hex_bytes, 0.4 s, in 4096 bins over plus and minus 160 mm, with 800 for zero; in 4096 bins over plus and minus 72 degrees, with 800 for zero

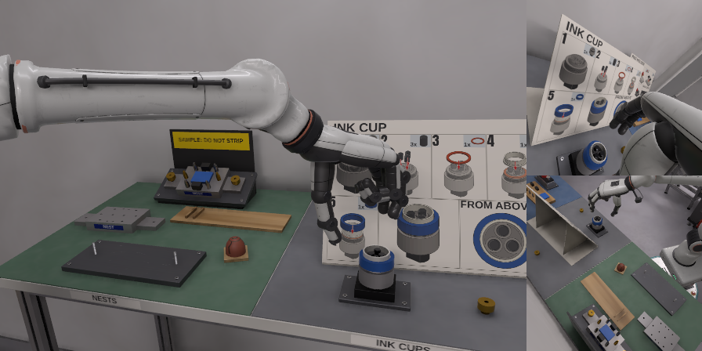R 146 316 663, 20 98 4, 88 -19 42, 90, tips 21 11 177, 34 122 178, 9 122 178, -14 57 94, -30 56 85. Camera 1350, -2 33 94, 100 6 0

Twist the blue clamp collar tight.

7D46F063072D81C69F56D800800800800800800800800800800800800800800800
